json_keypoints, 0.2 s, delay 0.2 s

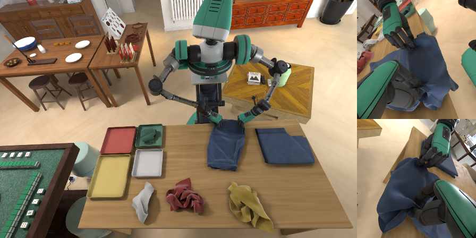R 368 25 44, 1 5 -100, 25 97 5, 3, tips 14 44 123, 20 62 125, 4 61 126, -13 53 121, -28 56 109. L 377 200 43, 1 -5 -100, -18 98 -5, 0, tips 16 -42 123, 22 -56 127, 3 -50 126, -12 -47 121, -27 -49 109. Base. Camera 1131 -152 1108, -61 -8 -79, -1 100 -9
{"right": {"points": [367.3, 19.1, 164.3, 365.5, 13.9, 43.9, 371.2, 35.9, 45.0], "thumb": [14.1, 43.6, 123.1], "index": [20.3, 61.5, 125.4], "middle": [4.2, 61.2, 125.8], "ring": [-12.5, 53.4, 120.9], "little": [-27.8, 56.0, 109.0]}, "left": {"points": [375.8, 206.9, 162.8, 375.4, 210.3, 42.4, 379.0, 190.7, 43.5], "thumb": [16.2, -42.0, 122.5], "index": [22.1, -55.7, 127.1], "middle": [3.0, -50.1, 126.5], "ring": [-12.5, -47.4, 121.3], "little": [-27.0, -49.2, 108.7]}, "base": [0.0, 0.0, 0.000]}

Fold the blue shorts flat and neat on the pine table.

{"right": {"points": [365.6, 20.1, 154.7, 364.1, 16.2, 34.3, 369.0, 35.6, 35.3], "thumb": [17.6, 65.1, 113.1], "index": [19.9, 46.9, 120.1], "middle": [4.6, 52.5, 122.3], "ring": [-11.7, 52.1, 119.8], "little": [-27.9, 57.0, 109.0]}, "left": {"points": [372.2, 206.9, 153.4, 371.6, 210.4, 33.1, 375.1, 190.7, 34.1], "thumb": [21.1, -77.8, 101.2], "index": [18.0, -24.5, 112.3], "middle": [5.4, -36.8, 118.2], "ring": [-12.4, -47.2, 121.2]}, "base": [0.1, 0.0, 0.000]}
